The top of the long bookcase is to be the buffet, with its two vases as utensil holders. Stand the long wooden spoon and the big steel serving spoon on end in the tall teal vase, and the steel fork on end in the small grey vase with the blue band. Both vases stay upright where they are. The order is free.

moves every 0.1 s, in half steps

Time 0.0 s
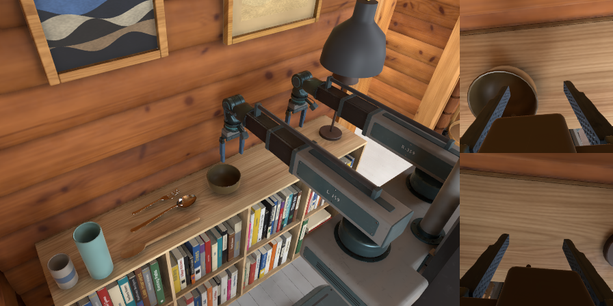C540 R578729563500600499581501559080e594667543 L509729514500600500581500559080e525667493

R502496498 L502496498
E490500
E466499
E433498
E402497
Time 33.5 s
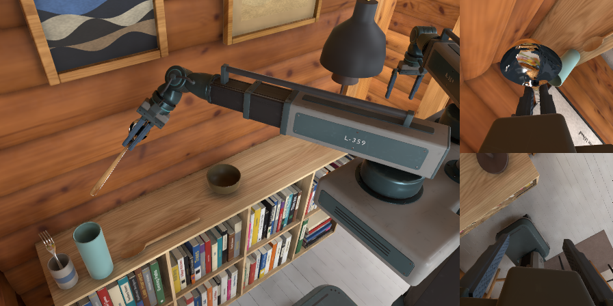C540 R670674544500600500600500496080e670611518 L432657436437574475577563492008e495611441

L455500446554458516500
L458500446553456514500
L459500444553456511500
L459500444553458509500
L459500444554456507500
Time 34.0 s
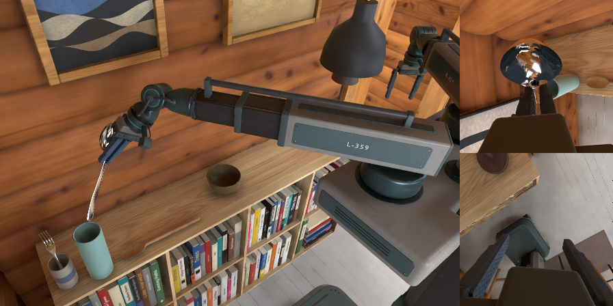C540 R670674544500600500600500496080e670611518 L420658421435575487559560554008e485611423

L459500444552456506500
L460500446551456504500
L463500446552456503500
L463500446552456500500
L465500447551456499500
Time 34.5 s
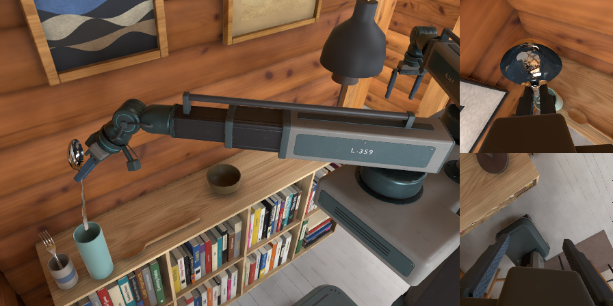C540 R670674544500600500600500496080e670611518 L408659406436576498523522595008e474611405

L472500457540466499500
L482498469525476499500
L493498485513488498500
hold
hold
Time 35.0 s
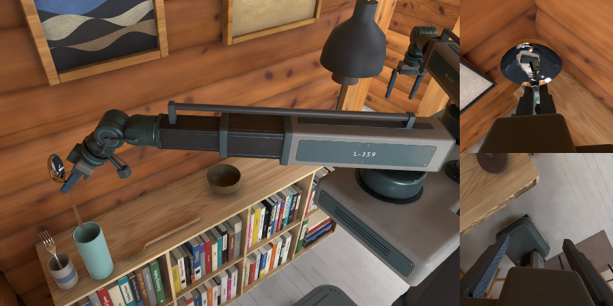C540 R670674544500600500600500496080e670611518 L404660399437577502504500600008e469611397

hold
hold
L503496500
hold
L503496500
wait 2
R501500499
R501504499e499506499 L503502500e503506500
R501514499e499516499 L503512500e503516500
R503526500e499528499 L501524499e501528499
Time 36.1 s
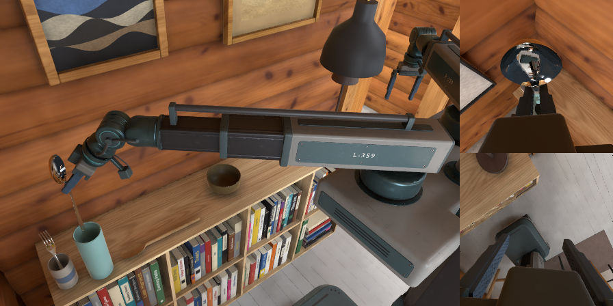C540 R670675543500600500600500496080e670612518 L404661399437577502504500600008e469612397

R503538500e500536500 L501536499e500536500
R501548499e499542499 L501544499e497542500
R501554499e499544499 L503552500501500501500e494544500
R501554499e500542500 L503550500e494542500
R503554500e500542500 L501548499e497542500
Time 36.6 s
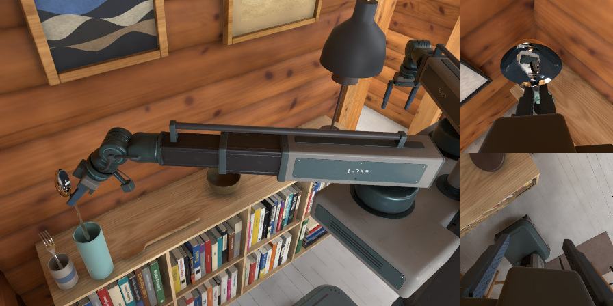C540 R670687543500600500600500496080e670624518 L404673399438578503504500600008e469624397

R503554500e500542500 L501546499e499542501
R501556499e499542499 L503548500e499542501
R501554499e499542499 L503548500e499542501
R500554500e499542499 L501546499e499542501
R501556501e500542500 L501548499e499542501
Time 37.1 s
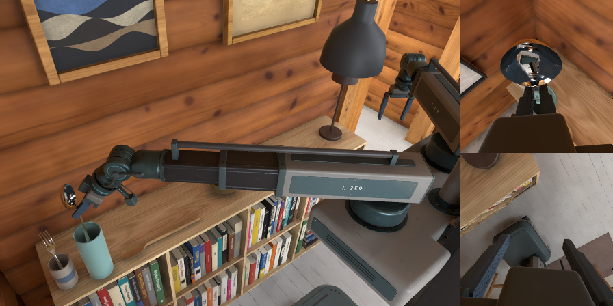C540 R670699544500600500600500496080e670637518 L404686399438578503504500600008e468637397

R503554500e500542500 L501546499e500542500
R501554499e500542497 L503546500e500542500
R501556499e499542499 L503548500e499542501
R501554499e499542499 L501548499e499542501
R503554500e500542500 L501546499e499542501
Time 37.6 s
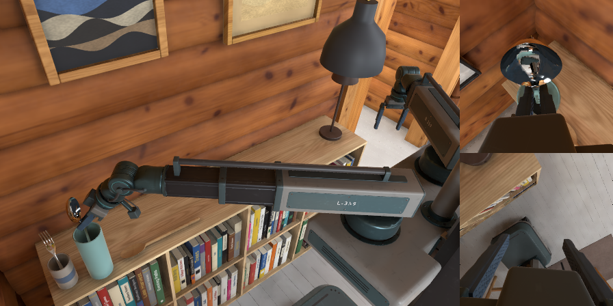C540 R670712544500600500600500496080e670649518 L404698399438578503504500600008e468649397

R503552500e500542500 L501544499e501542501
R501544499e499542499 L503536500e506542500
R501532499e499534499 L503526500e507534501
R501514499e499516499 L501512499e501516501
L501500499
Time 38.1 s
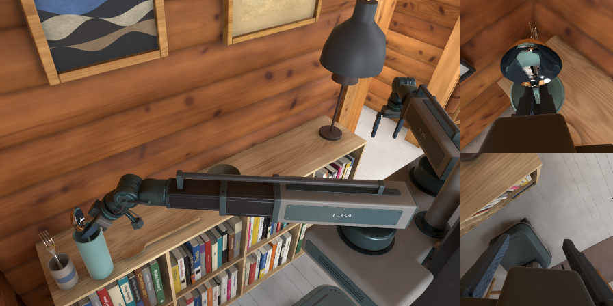C540 R670722543500600500600500496080e670659518 L404707399436577503504500600008e469659397

hold
hold
hold
L500498500
L497502500500500497500
L496504499500500494500
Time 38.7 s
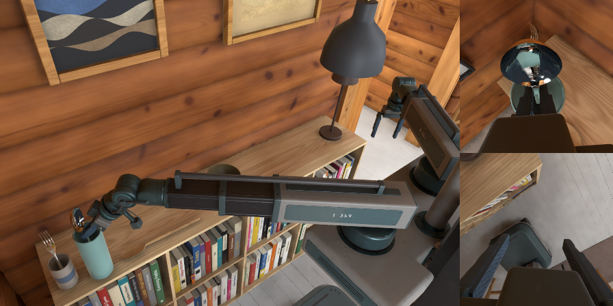C540 R670721543500600500600500496080e670659518 L403708399438578503504500600008e468659397

L494504500500500494500
L494504500498500496500
L494504500498500496500
L496504499500500494500
L497504500500500494500
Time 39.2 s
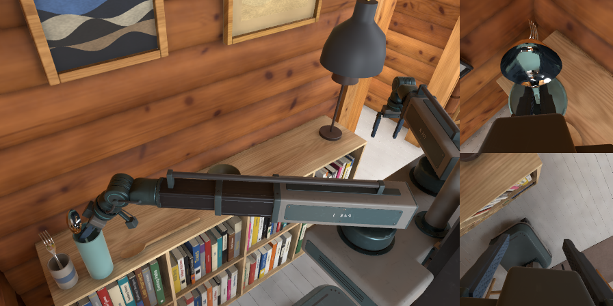C540 R670721543500600500600500496080e670659518 L401710399442581502504500600008e464659397

L494502500501500496500
L494502500501500496500
L496504499500500494500
L496504499498500496500
L494502500498500496500
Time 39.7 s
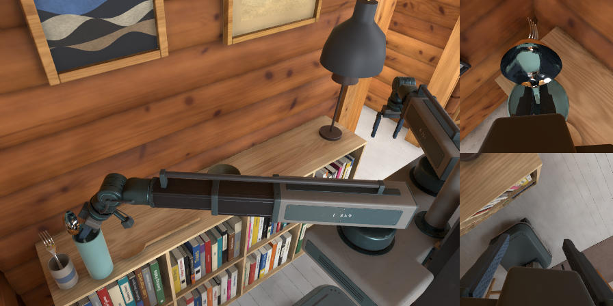C540 R670721543500600500600500496080e670659518 L400711399446584502504500600008e460659397

L494504500500500494500
L494502500
L503498500501500501500
L504498498500500503500
hold
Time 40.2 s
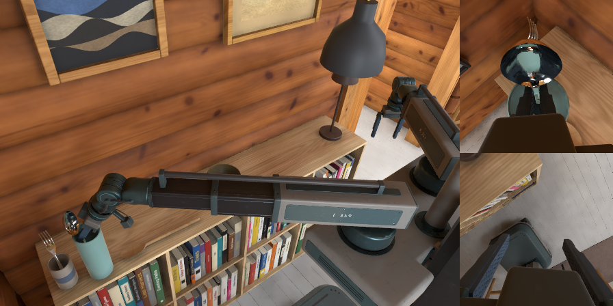C540 R670721543500600500600500496080e670659518 L400712399446584502504500600008e459659398

hold
hold
hold
L500498500500500500514
L500498500500500500508
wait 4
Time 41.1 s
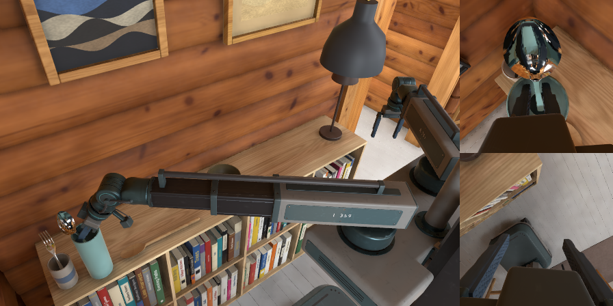C540 R670721543500600500600500496080e670659518 L399712400446584502504500600016e459659398

hold
hold
L503492500502500504500
L504484498500500511500
L510474498500500517500
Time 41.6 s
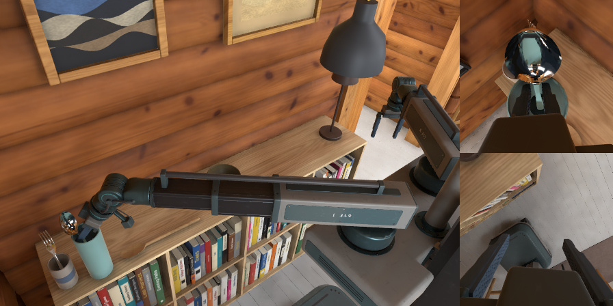C540 R670721543500600500600500496080e670659518 L400710399443582502504500600016e461659398

L518464498502500524500
L531458496502500527500
L547460497502500524500
L558468497502500518500
L562478496500500511500
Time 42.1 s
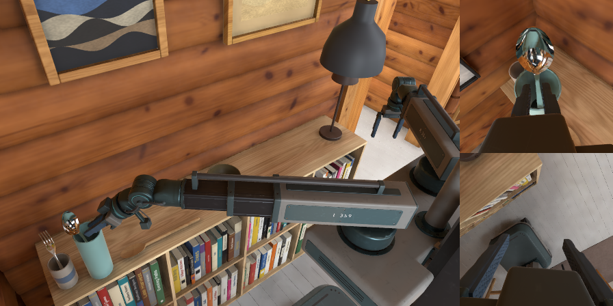C540 R670721543500600500600500496080e670659518 L410702399427568503504500600016e481659397

L556488496499500507500
L541494498
L524496498
L510498498
hold
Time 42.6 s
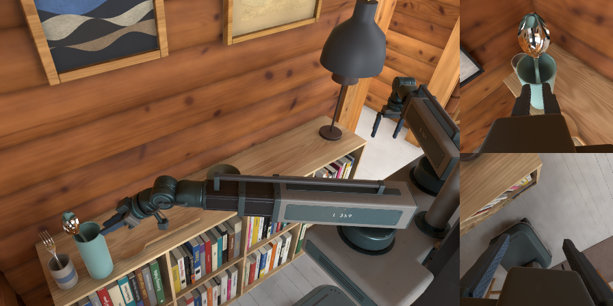C540 R670721543500600500600500496080e670659518 L419700399425566503504500600016e491659396

hold
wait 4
L519518509508494486520
L536538523516488471500
L543554536522484460500
L548562543527480448500
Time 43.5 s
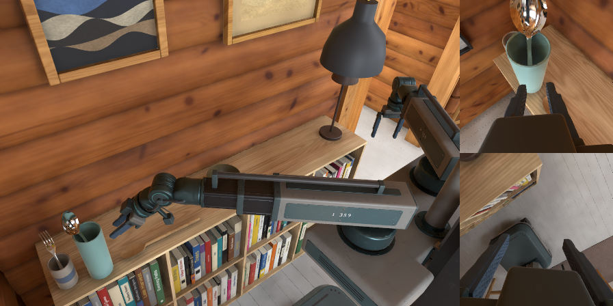C540 R670721543500600500600500496080e670659518 L425708404438578505495489599036e489659399

L541558544524476443500
L532548544520474441500
L527538545517472439500
L522526543514472439500
L524512542508472439500
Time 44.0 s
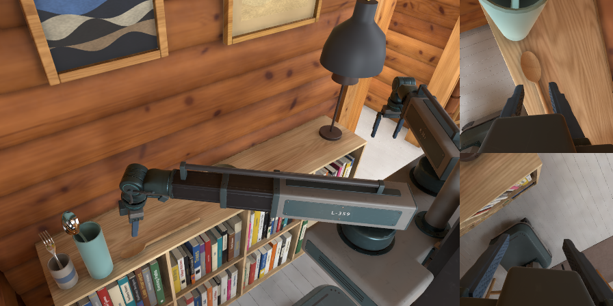C540 R670721543500600500600500496080e670659518 L434720416486598513461482591036e468659406

L528500537504474440500
L525490529502480452500
L520488519499488466500
L514490511498494482500
hold
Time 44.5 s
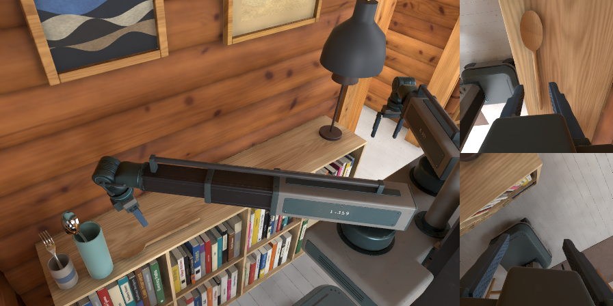C540 R670721543500600500600500496080e670659518 L439720424521597515443500582036e451659412

hold
hold
R501502499 L500502497
R501514499e500514500 L501512499e501514499
R501528499e500530500 L501528499e501530499
R503542500e500540500 L501542499e503540500
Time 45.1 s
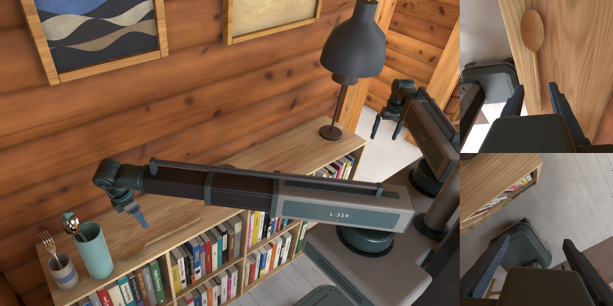C540 R670725543500600500600500496080e670662518 L439723423521597515443500582036e451662411

R503552500e500544500 L501552499e506544503
R500554500e500544500 L501552499e506544503
R500556500e500542500 L501554499e504542501
R501554499e500542500 L500552500e501542501
R501556499e500542500 L501552501e501542501
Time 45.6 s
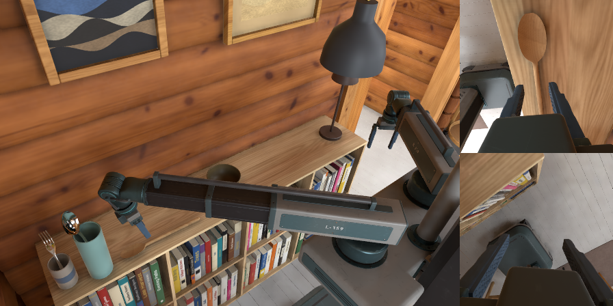C540 R670737543500600500600500496080e670675518 L439736423520597514443500582036e452675412

R501554499e500542500 L503552500e501542501
R501548499e500542500 L501544499e499542499
R501534499e500534500 L501530499e496534496
L501512499
hold
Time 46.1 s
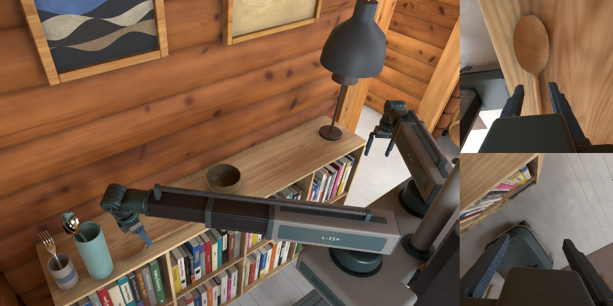C540 R670747543500600500600500496080e670684518 L439745424521597515443500582036e451684411

R503496500
hold
hold
R501500499 L501500499
R501512499e500514500 L501510499e500514500
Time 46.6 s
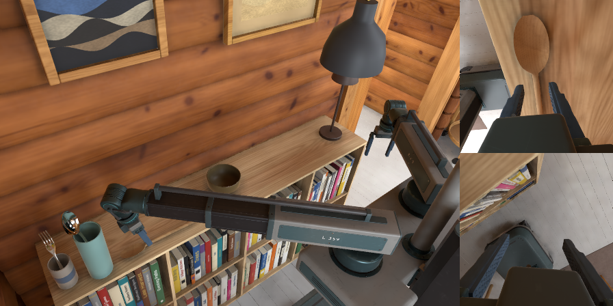C540 R670747543500600500600500496080e670684518 L439745423521597515443500582036e451684411

R501526499e500528500 L501524499e500528500
R500534500e500536500 L500532500e500536500
R500530500e500530500 L500528500e500530500
Re500516500 L501514499e500514500
R501502499
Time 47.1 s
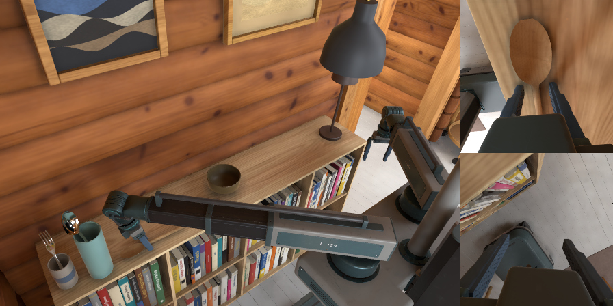C540 R670754543500600500600500496080e670691518 L439752423521597515443500582036e451691411

hold
hold
hold
L504498501500498500464
hold
L504498501500498500500
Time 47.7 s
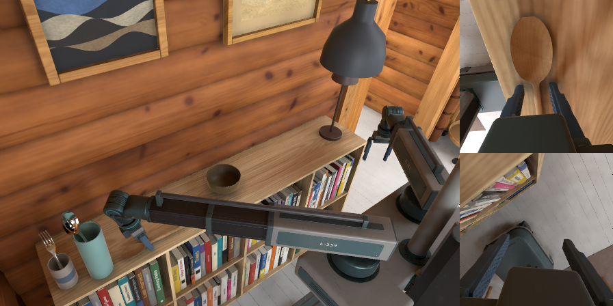C540 R670754543500600500600500496080e670691518 L439752424521597515442500582031e452691412

hold
hold
hold
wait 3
R503496500 L501496499
R503490500e500492500 L501488499e499492499
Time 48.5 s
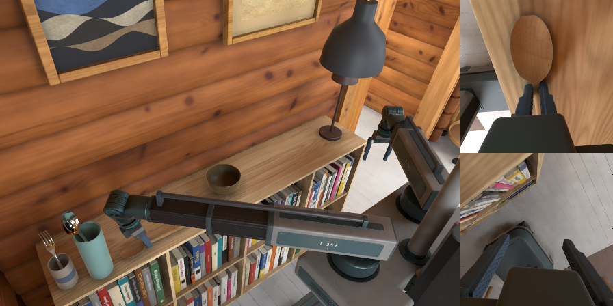C540 R670754543500600500600500496080e670691518 L440752424521597515442500582009e452691412

R501480499e500482500 L501478499e499482499
R501470499e500472500 L501468499e500472500
R501460499e500464500 L500458500e499464499
R501452499e500458500 L500450500e497458500
R500444500e500456500 L501444499e496456496
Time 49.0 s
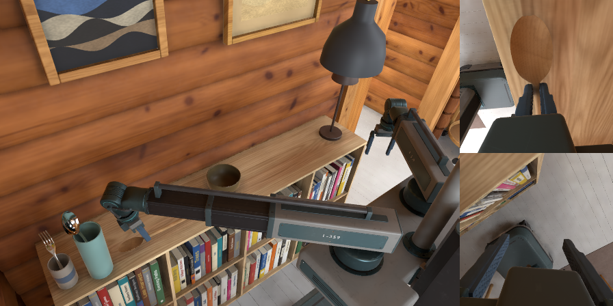C540 R670744543500600500600500496080e670682518 L439742424522596515442500582009e451682412

R501442501e500458500 L501442499e496458496
R503442500e500458500 L503442500e497458497
R501440499e500458500 L503440500e499458499
R501442499e500458500 L503442500e499458499
R501442499e500458500 L501444499e499458499
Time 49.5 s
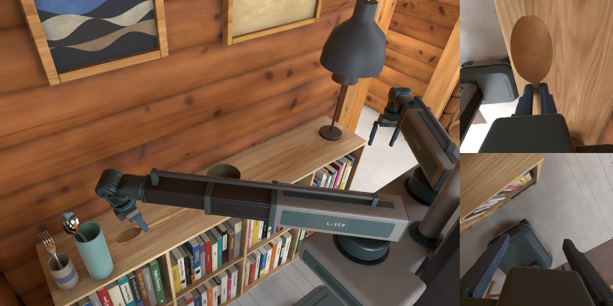C540 R670731543500600500600500496080e670670518 L440729424522596516442500582009e451670411

R501442499e500458500 L501444499e500458500
R501444499e500458500 L501444499e500458500
R501444499e500458500 L503444500e500458500
R503442500e500458500 L503442500e499458499
R503442500e500458500 L500442500e497458500
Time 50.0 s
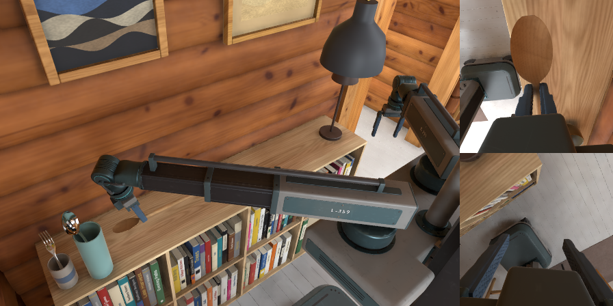C540 R670719543500600500600500496080e670657518 L440717424522596516442500582009e451657411

R501442499e500458500 L500442500e496458499
R501444499e500458500 L501444499e500458500
R501442499e500458500 L501442499e499458499
R501444499e500458500 L503444500e500458500
R500442500e500458500 L503444500e500458500
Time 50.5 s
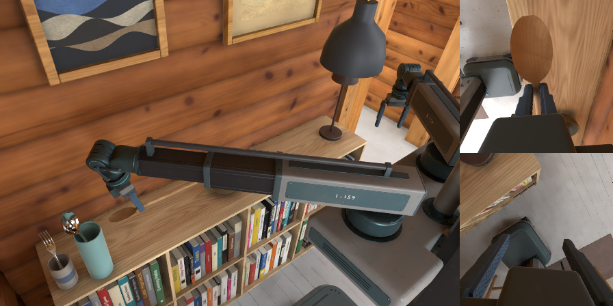C540 R670708543500600500600500496080e670645518 L439705424522596516442500582009e451645411

R501442501e500458500 L501442499e499458499
R503446500e500458500 L501446499e500458500
R501454499e500458500 L501454499e506458503
R501466499e500468500 L503466500e506468503
R501484499e500486500 L501482499e503486500
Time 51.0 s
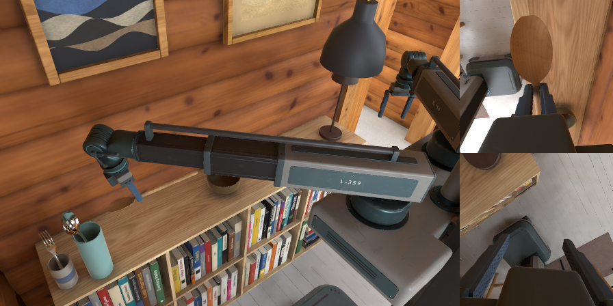C540 R670696543500600500600500496080e670633518 L440694424521597515442500582009e452633412

hold
L501498499
hold
hold
L483502498503500517500
L462506497507500537500
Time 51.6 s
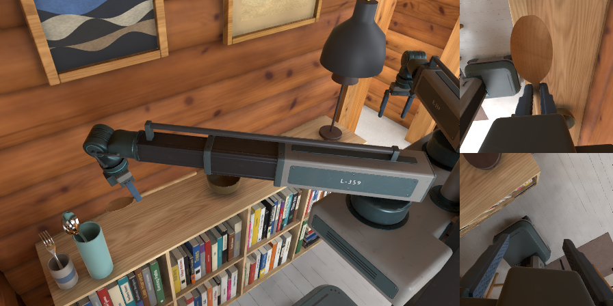C540 R670696543500600500600500496080e670633518 L438694424516597516442497582009e453633411

L445500492507502554500
L430486486506502566500
L426466479505502573500
L429446474502504574500
L434428468498504575500
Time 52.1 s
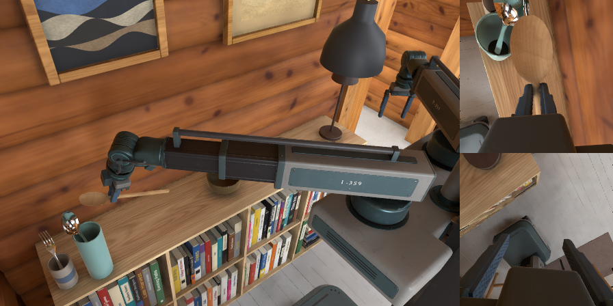C540 R670696543500600500600500496080e670633518 L421691420465592520455465582009e470633405

L442412462493502574500
L455398457489502572500
L465386453483502573500
L477378445476502571500
L487382441468502566500
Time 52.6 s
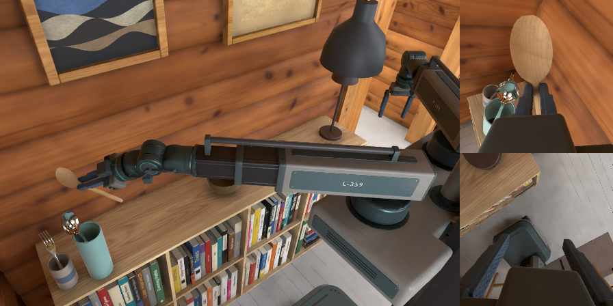C540 R670696543500600500600500496080e670633518 L408666408415551513486455588009e488633398

L489412442455506548500
L486446448443508531500
L489476462449508515500
L497498480465506502500
L501502490482504499500
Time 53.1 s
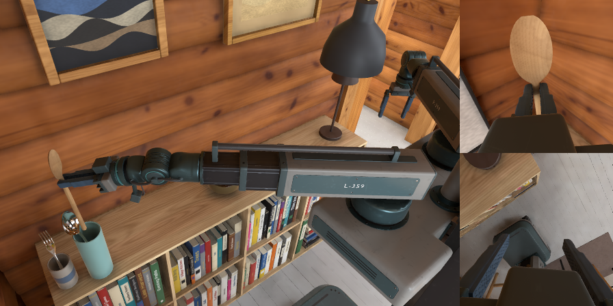C540 R670696543500600500600500496080e670633518 L405650395404527504503497600009e491633393

hold
L501498499
hold
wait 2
R503502500 L503500500
R503508500e500510500 L501508499e501510501
